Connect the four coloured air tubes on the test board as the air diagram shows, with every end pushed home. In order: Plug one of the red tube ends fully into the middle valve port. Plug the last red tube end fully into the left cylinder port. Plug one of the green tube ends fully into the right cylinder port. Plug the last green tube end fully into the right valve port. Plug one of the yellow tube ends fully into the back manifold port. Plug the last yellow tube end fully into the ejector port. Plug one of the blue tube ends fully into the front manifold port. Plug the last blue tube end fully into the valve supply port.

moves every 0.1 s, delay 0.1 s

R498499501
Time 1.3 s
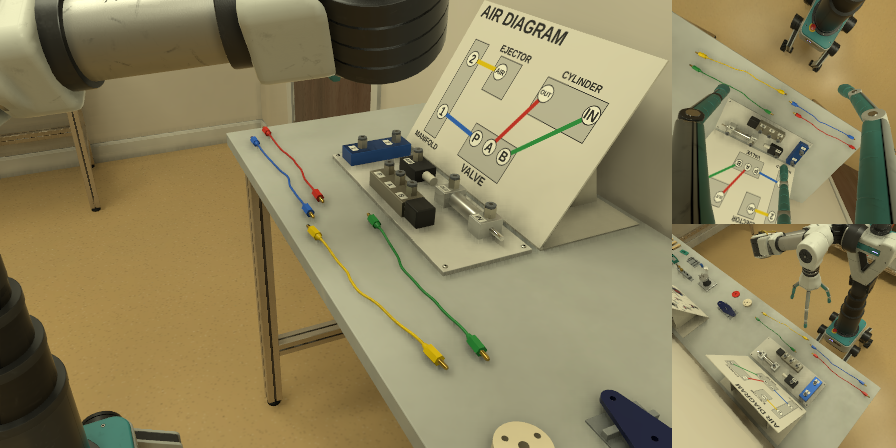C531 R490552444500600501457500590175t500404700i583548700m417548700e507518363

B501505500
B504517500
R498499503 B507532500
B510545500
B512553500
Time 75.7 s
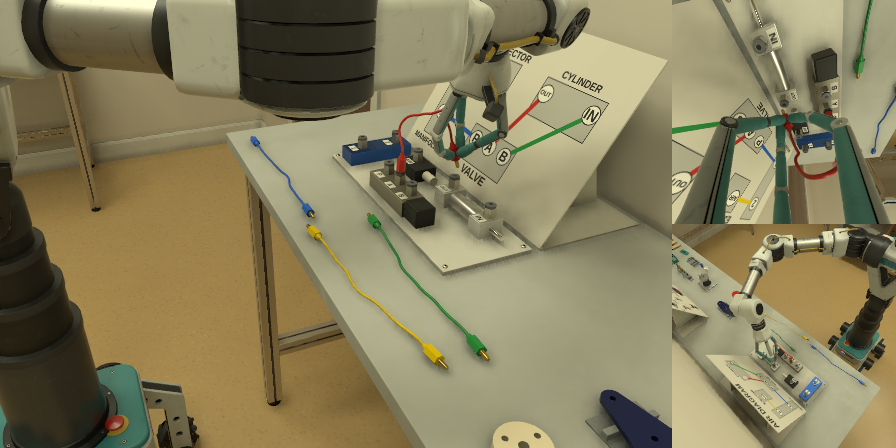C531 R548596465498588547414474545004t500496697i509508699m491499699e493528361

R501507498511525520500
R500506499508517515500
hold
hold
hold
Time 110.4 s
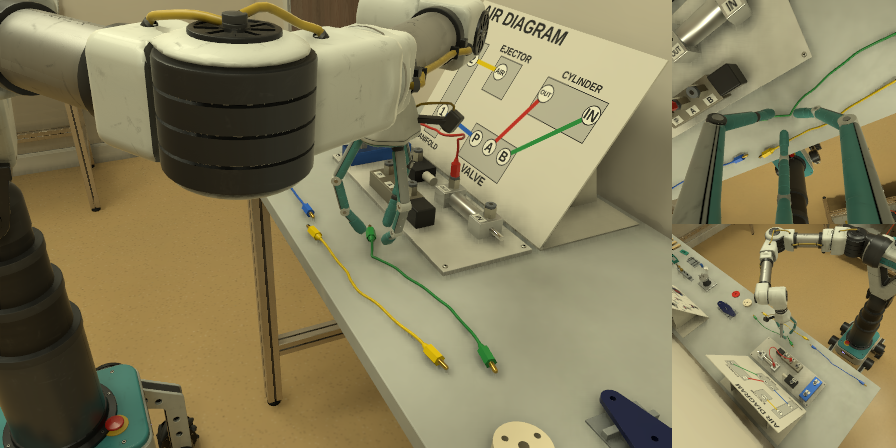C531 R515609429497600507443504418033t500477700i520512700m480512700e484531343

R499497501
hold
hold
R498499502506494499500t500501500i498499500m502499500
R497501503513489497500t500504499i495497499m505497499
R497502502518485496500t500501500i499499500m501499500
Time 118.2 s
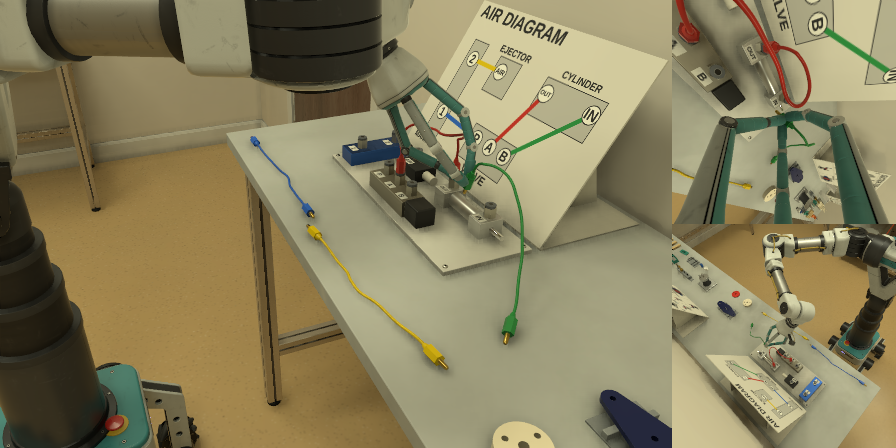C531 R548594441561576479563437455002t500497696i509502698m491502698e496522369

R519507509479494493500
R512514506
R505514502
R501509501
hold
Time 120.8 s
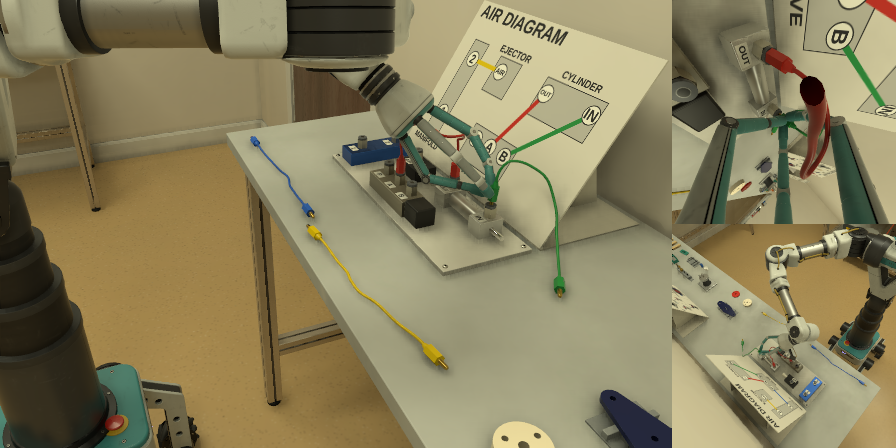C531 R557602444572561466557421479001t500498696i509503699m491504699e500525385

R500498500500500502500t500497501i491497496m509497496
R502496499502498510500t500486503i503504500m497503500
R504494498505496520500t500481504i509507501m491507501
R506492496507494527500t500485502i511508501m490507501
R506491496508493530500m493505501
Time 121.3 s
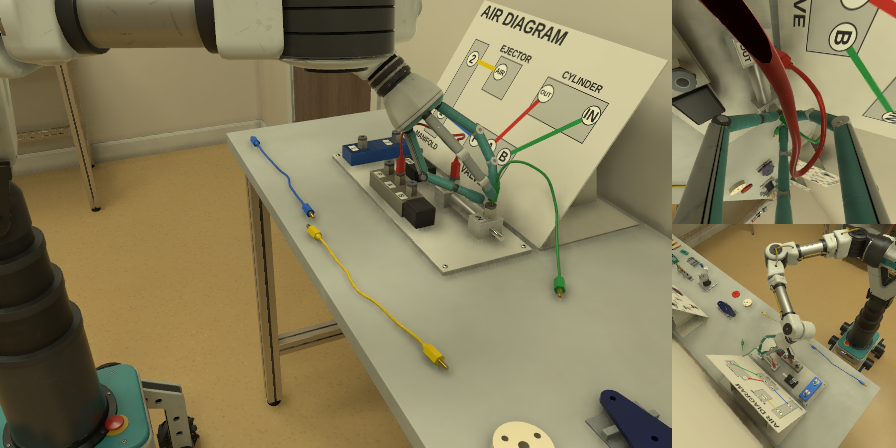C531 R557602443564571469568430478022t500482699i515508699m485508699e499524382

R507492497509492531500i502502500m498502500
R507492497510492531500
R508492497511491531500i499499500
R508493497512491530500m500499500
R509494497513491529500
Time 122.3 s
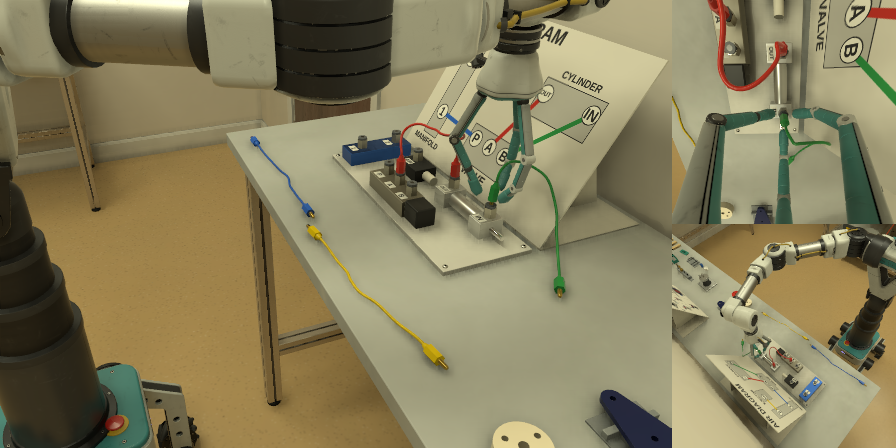C531 R559601443500600499599499488031t500478699i519511699m481511699e498527376

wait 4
R499499500
hold
hold
R499499500500507500500t500504500i496498500m504498500
R500498500500514500500
R500498500500519500500t500504500i496498500m504498500
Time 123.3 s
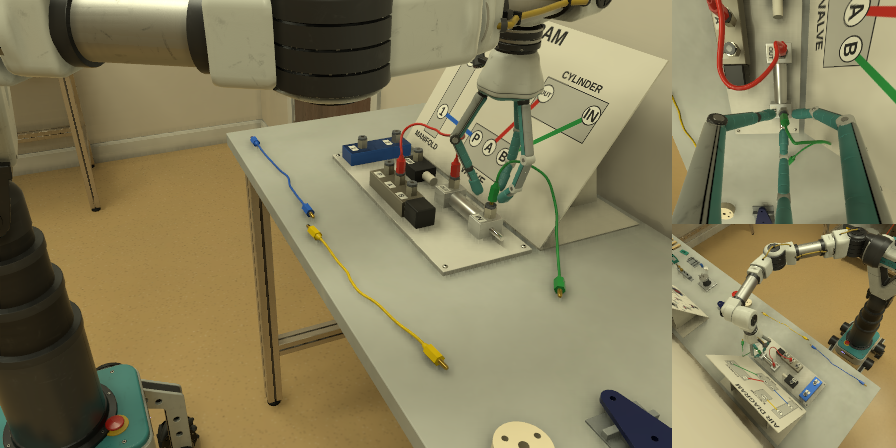C531 R559601442500600499598500482024t500481699i516509699m484509699e498528376

R499498501500519500500t500504500i496498500m504498500
R498498501500514500500t500504500i496498500m504498500
R498498501500508500500t500504500i496498500m504498500
Rt500504500i496498500m504498500
Rt500504500i496498500m504498500
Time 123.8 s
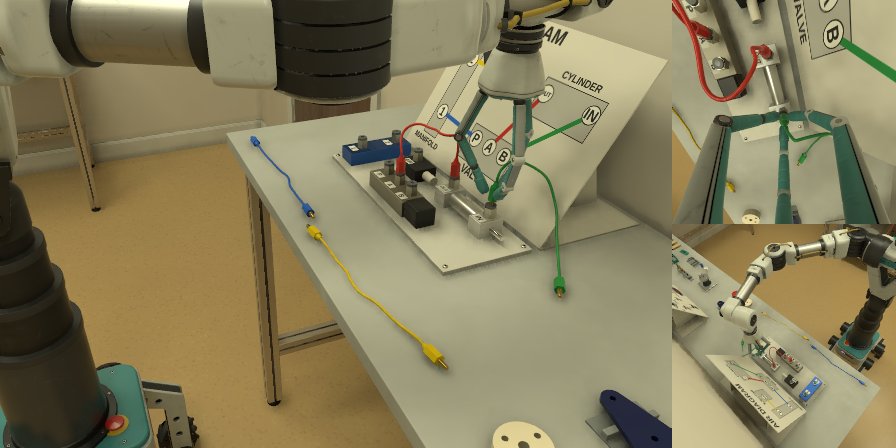C531 R559601442500600499593500464012t500488699i510506699m489506699e498528376

Rt500504500i500499500m500500501
Rt500506498i491495496m509495496
Rt500519491i473485486m527485486
R498500500t500531484i459476475m541476474
R498501501t500534483i456474472m544474472
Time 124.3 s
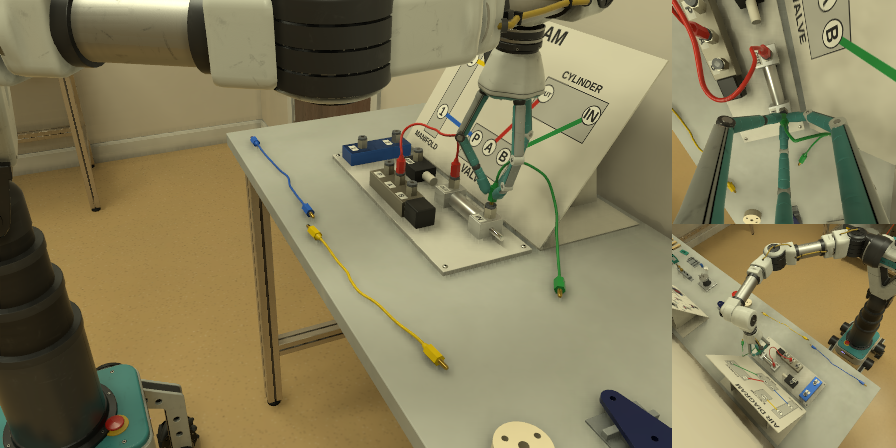C531 R559601442500600499593500464006t500491698i508505699m491505699e498528376

R498504501
R499507501t500532484
R499511501
R498515500
R498517500
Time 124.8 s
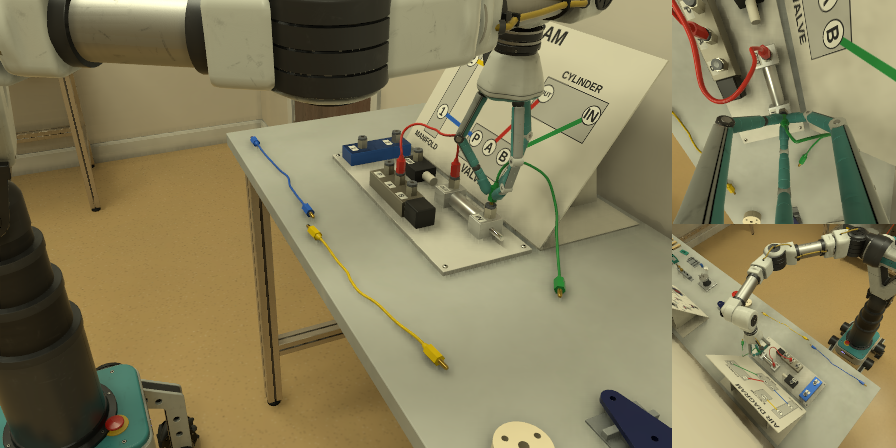C531 R559602443501600500593499464006t500492697i508506698m491505698e498528376

R498517500
hold
hold
R499504499
R499498499
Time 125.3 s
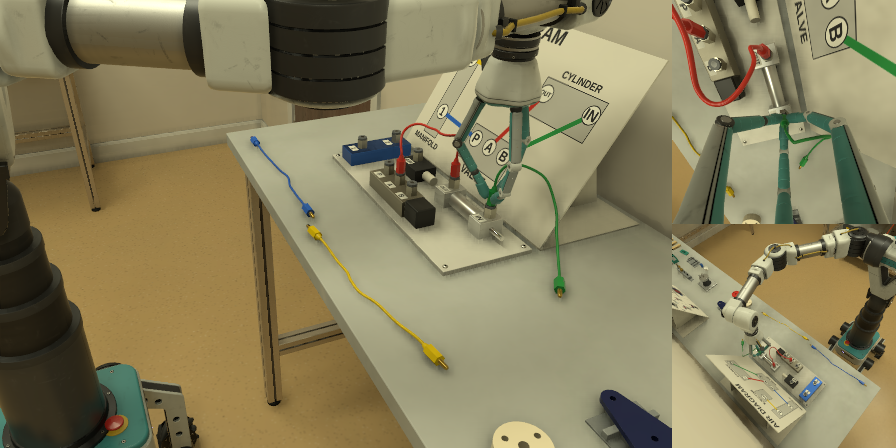C531 R559603443501600500593499464006t500492697i508505698m491505698e498529376

R499497499
hold
hold
hold
Rt500517493i477487489m523487489
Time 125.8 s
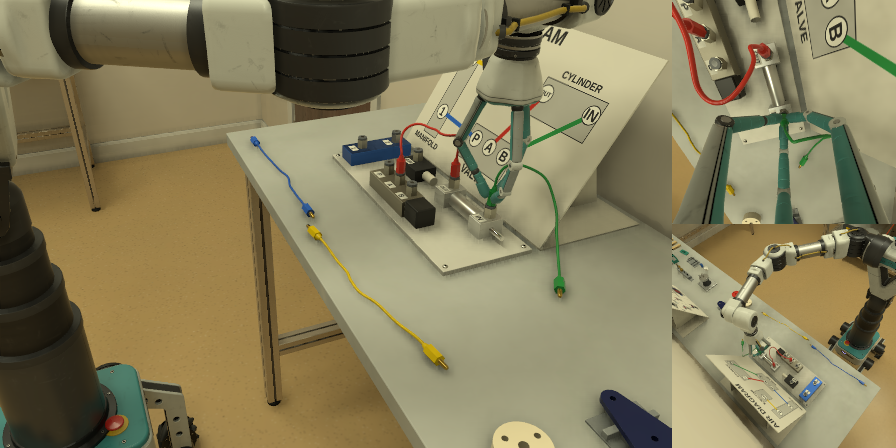C531 R559603442500600499593500464006t500491697i508505698m491505698e498529376

Rt500500499i499500500m500500501
Rt500499500i501500500m499500500
Rt500499500i501501500m499501500
Rt500499500i501501500m499501500
Rt500498500i501501500m498501500
Rt500490501i509505500m491505500
Rt500489501i509505500m491505500
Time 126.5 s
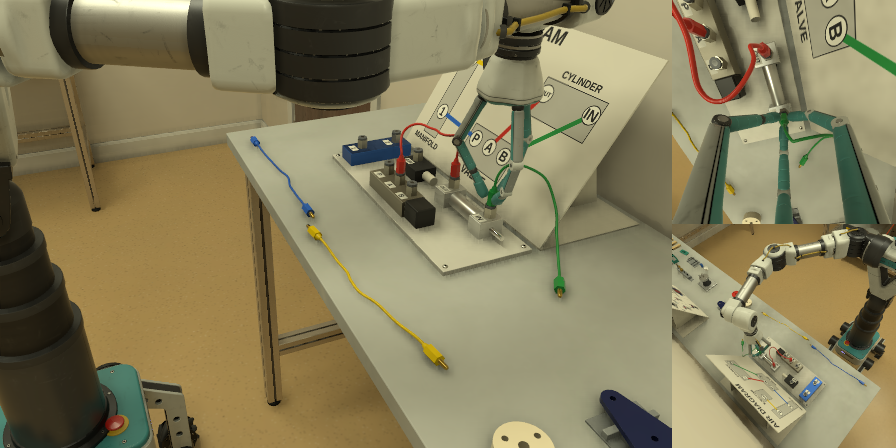C531 R559603442500600499593500464014t500486697i512507699m488507699e498529376

Rt500493501m493504500
Rt500497501i503502500
R498491500
R499479500i501500501
R499462500
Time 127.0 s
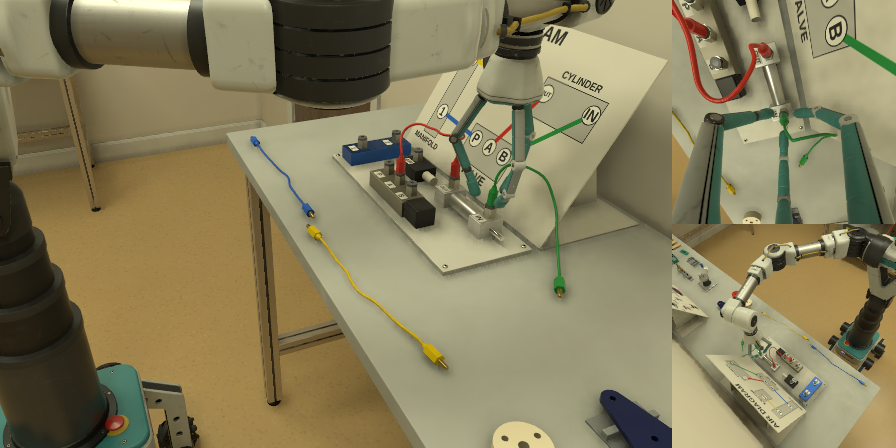C531 R559602442500600499593500464035t500476699i521512699m479512699e498528376

R499446500e500474504
R503442491500499500500e498473500
R511449476500498500500
R520465459500497500500
R529481446500496500500
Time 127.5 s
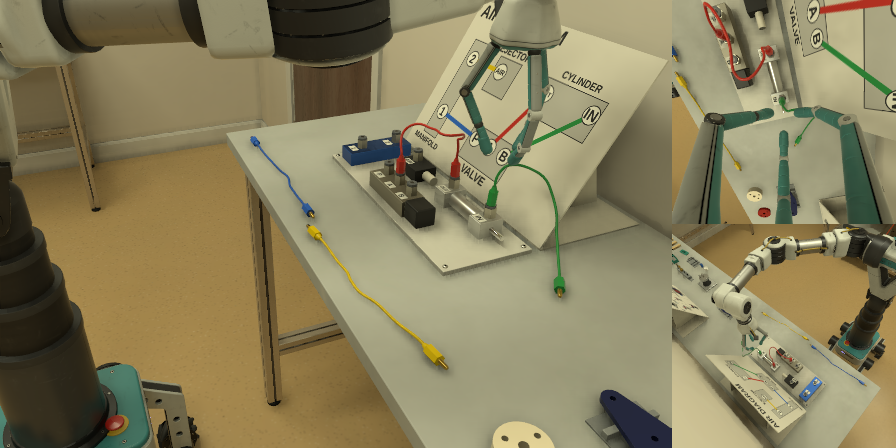C531 R562582436500600500594500466035t500476699i521512700m479512699e497519374

R533498441500495500500
R533514441499495500500
R528532449
R521549461499498499500
R514558474
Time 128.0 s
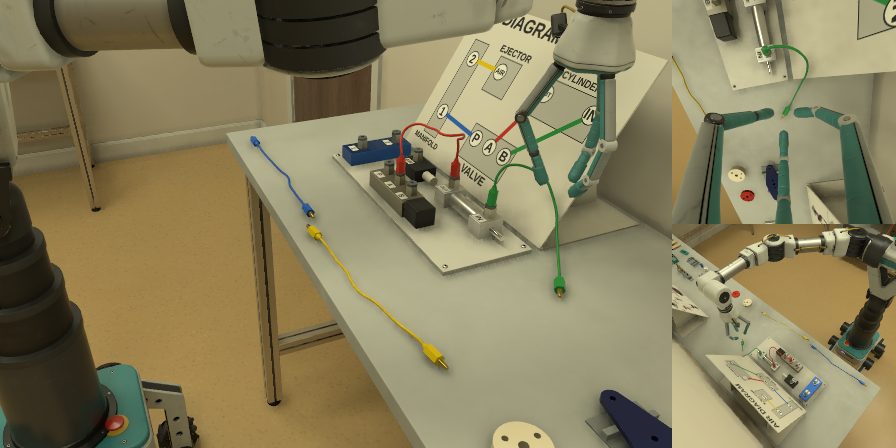C531 R574586416499600499596501471035t500476699i521512700m479512699e496520370

R509558483500499499500
R506550490
R502540495
R500528498
R498516499
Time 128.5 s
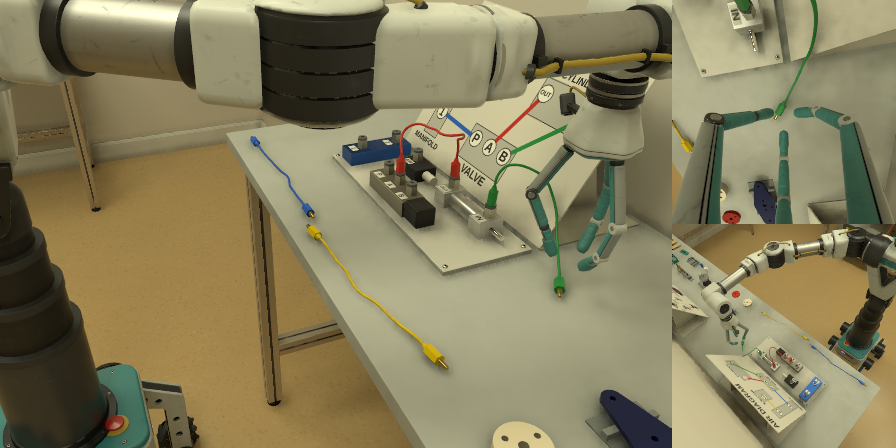C531 R578609409500600499596500472035t500476699i521512700m479512699e496531369

hold
hold
hold
hold
R498506501
R497514500
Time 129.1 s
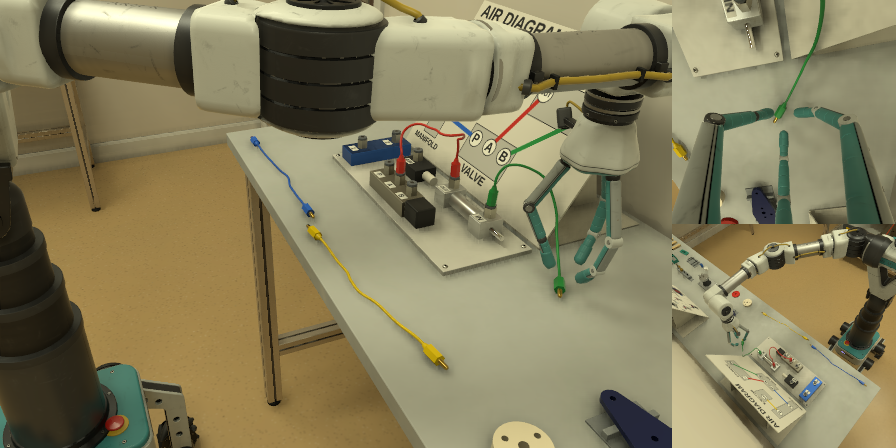C531 R578611409500600499596500472035t500476699i521512700m479512699e496532369

R497519500500499500500
R497519500
R497515500
R498512501
hold
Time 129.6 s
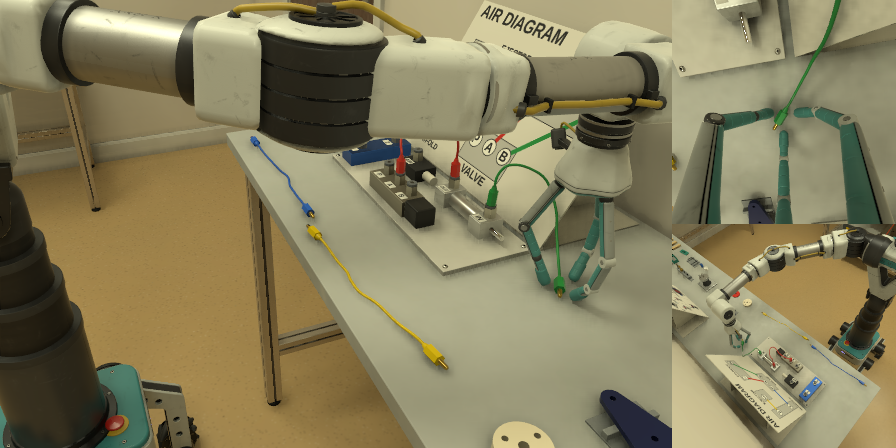C531 R577619409500600500596500473035t500476699i521512700m479512699e496536369

hold
Ri501501500
hold
R498502500m500501501
hold
Rt500504501i497498501m503498501
Rt500504500
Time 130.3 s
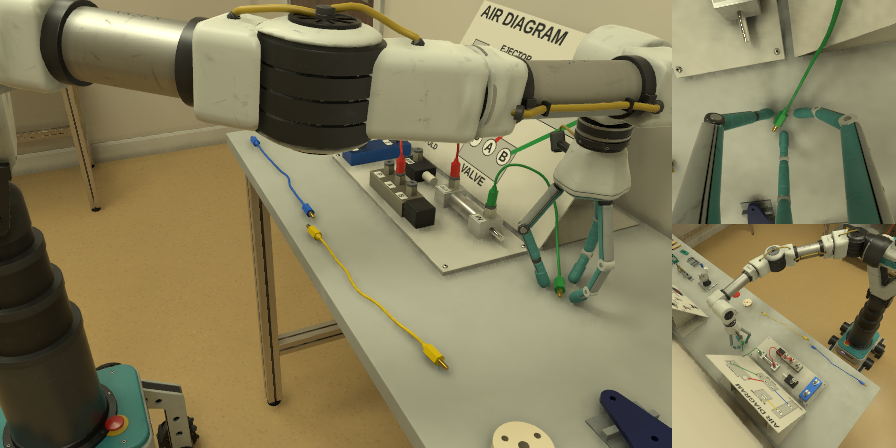C531 R577619409500600500596500473034t500477700i520512699m479512699e496536369

Rt500505500i496498500m504498500
R497502500t500506500i495497500m505498500
R496501500m505498500
R497499500t500505500i496497500m504498500
R498495499t500505500i496497500m504497500
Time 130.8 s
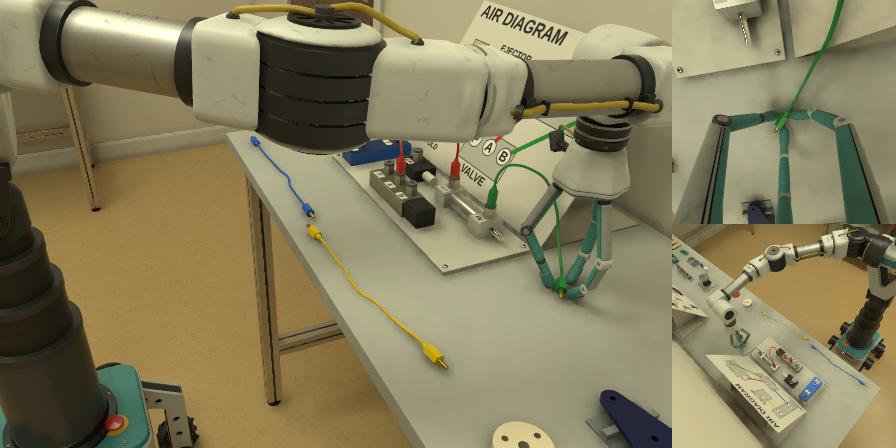C531 R577619409500600500596500473021t500484700i514508700m484510700e496536369

R498490499t500501500i495497500m500499500
R497484500t500504498i495497498m505497498
R497479500t500509496i490494495m511493495
R497481501t500509497i493494496m508495497
R497487501t500510497i492492496m506495498
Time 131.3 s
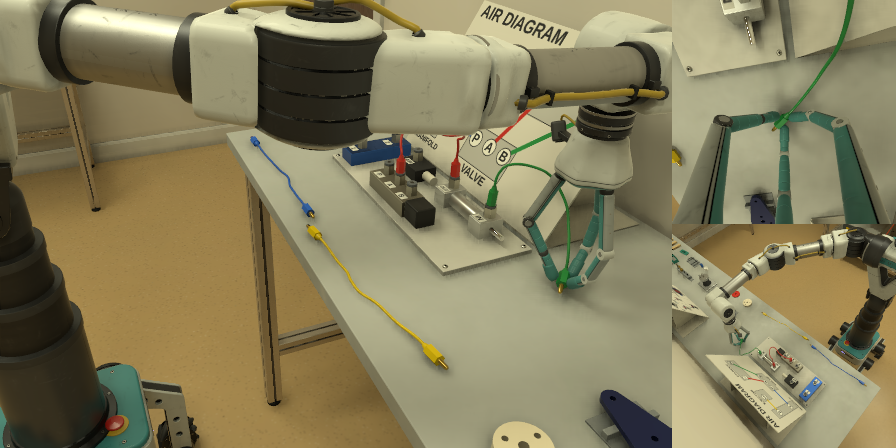C531 R577614409500600500596500473013t500486699i510508699m490507697e496534368

Rt500510497i493491497m503496499
Ri493490497
Rm503495499
Ri494489497
R497497500499502500500
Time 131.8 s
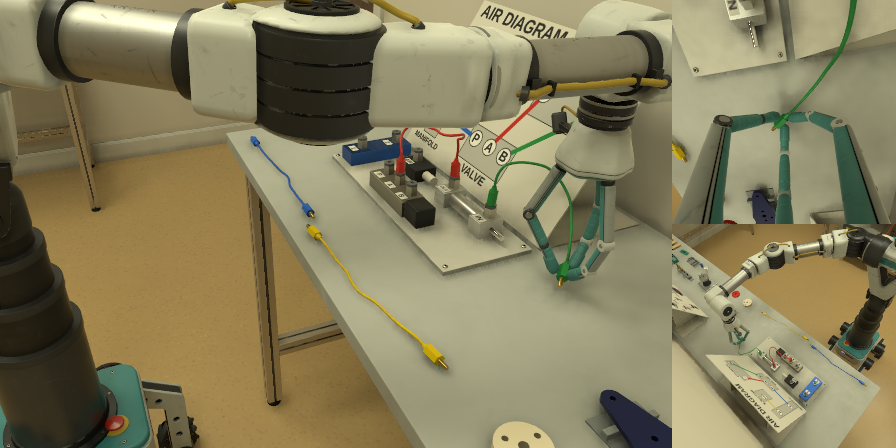C531 R577613409500600500596500473012t500486699i510508699m490507698e496533368

R485493496498511499500
R472488491498522498500
R461485489497532497500t500511496i494489496m502495499
R455484490497537496500
R453487496497539496500t500512496i493488496e482491464
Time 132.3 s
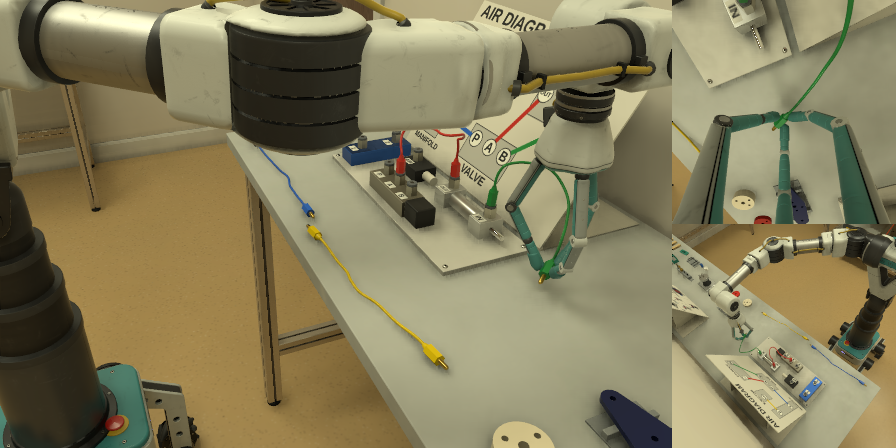C531 R568609406502600496587496450012t500486699i511507699m491507698e493531359

R452489501498539495500t500514496i492487495m504493498
R451491505498539495500i485491494m512492495
R450492509498539495500t500515495i484490493
R449495514499540495500m512492495
R450497519499540494500
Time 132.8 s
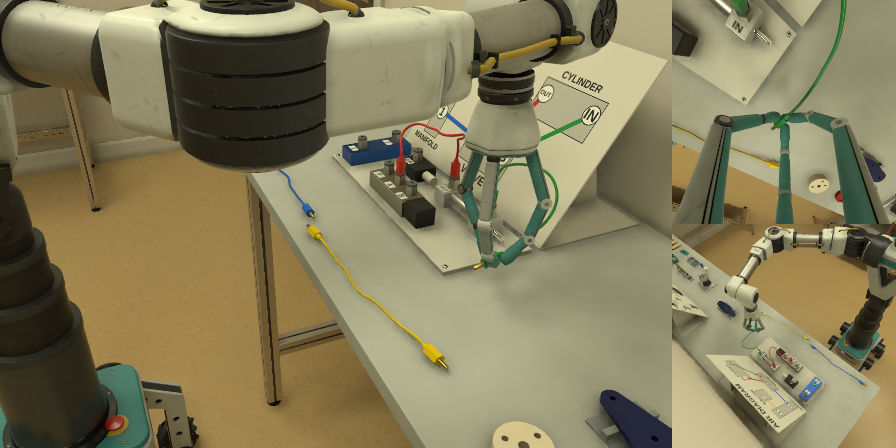C531 R548606407507599490543488410011t500487699i509508699m492506698e485528345

R451499523499540494500
R452502526499539493500
R454503530500539493500
R456503533500539492500e509500514
R460504538501539491500e514500524
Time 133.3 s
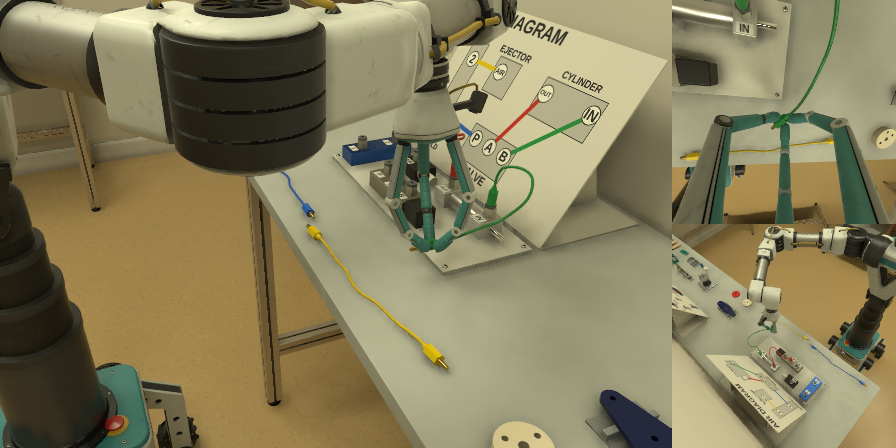C531 R530606415510598485494486401008t500488699i506508698m494506697e485528345

R464505543501539491500
R467508546501538491500
R470510547501535492500
R475513541501529493500
R481516533501521494500
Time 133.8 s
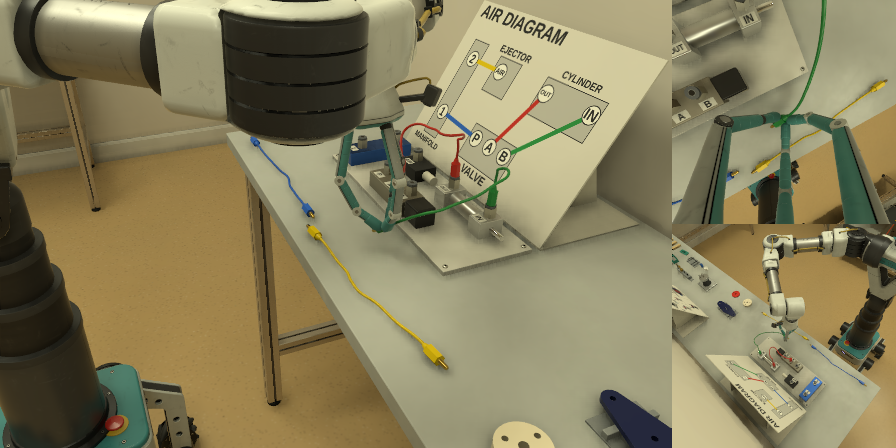C531 R517609432513597480444491418007t500488699i506508698m494506697e492529359

R488518521501513496500
R492517511
R496512505
hold
hold
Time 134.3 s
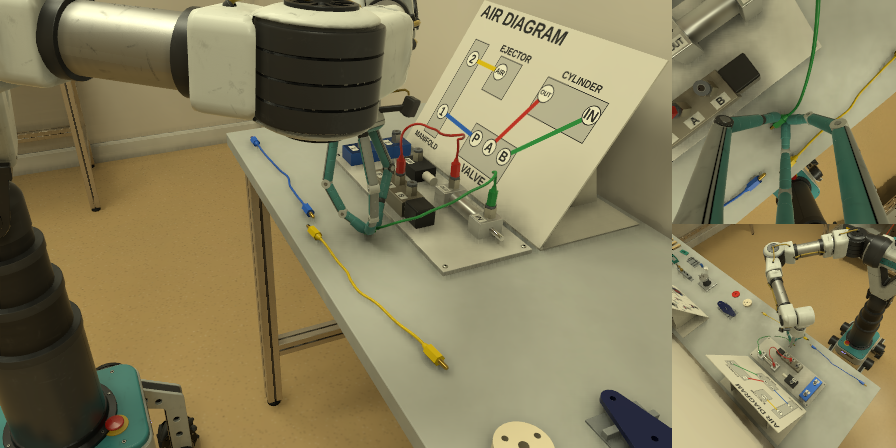C531 R513616439514597479432494427007t500488699i506508698m495506697e496533368

Rt500512497i491491496m507493497
Rt500510497i494492497m504494498
hold
hold
Rt500506498i496496498m502497499
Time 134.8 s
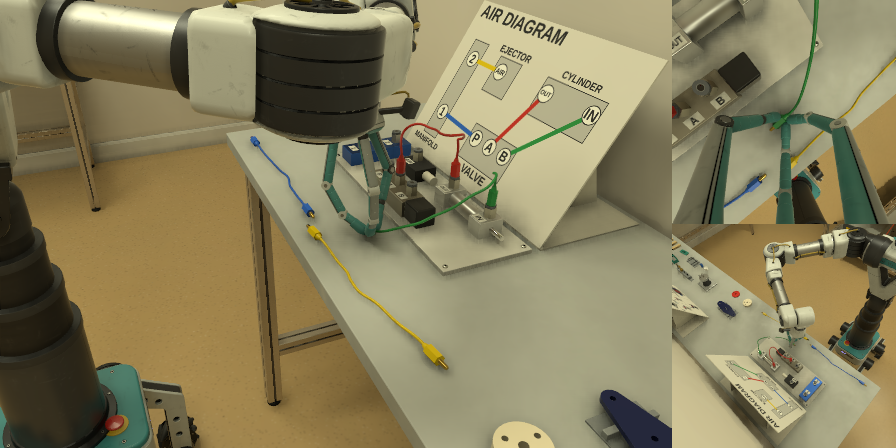C531 R513616440514597479432495427008t500487699i506508698m495506697e496533368

Rt500501500i499500500m500499500
Rt500499500i501500500m499500500
Rt500498500i501500500m499501500
Rt500498500i502501500m498501500
Rt500498500i503502500m497501500
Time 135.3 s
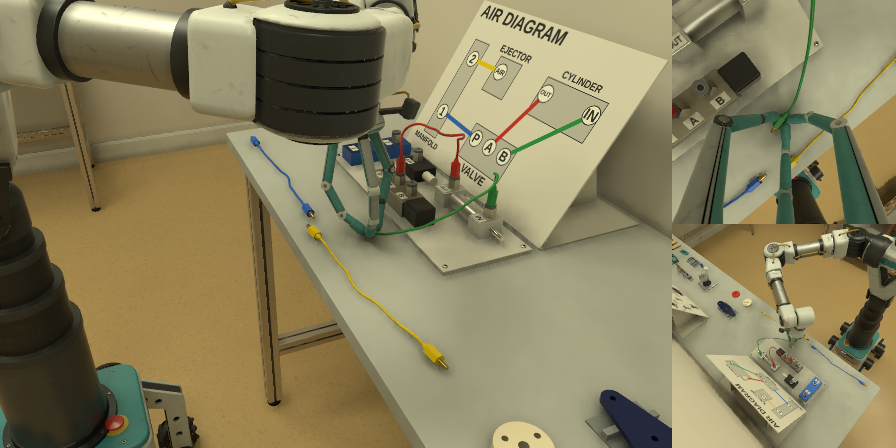C531 R513616439514597479432494427011t500485699i507508698m494508697e496533368

Rt500493500i509504500m491504501
Rt500492500i511503501m489504502
Ri509502501m491503502
Rm495501501
Rt500499500i502500500m497500500
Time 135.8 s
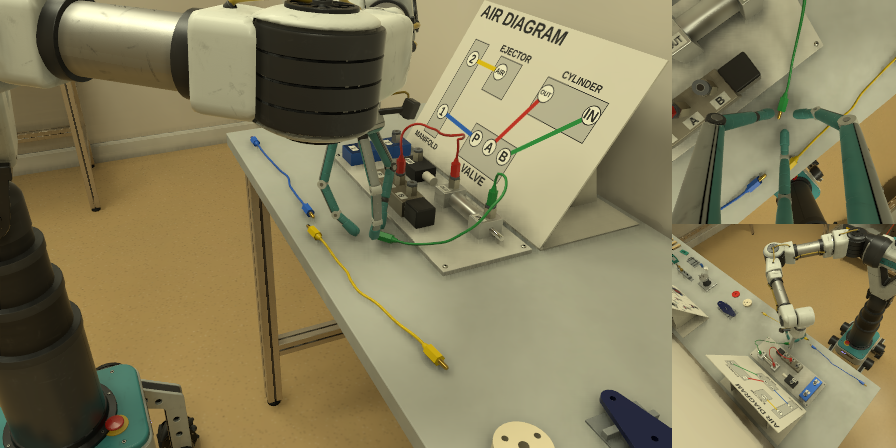C531 R513616439514597479432494427032t500476699i519512699m481512699e496533368

Rm498500500
hold
hold
R499495500
R499489500
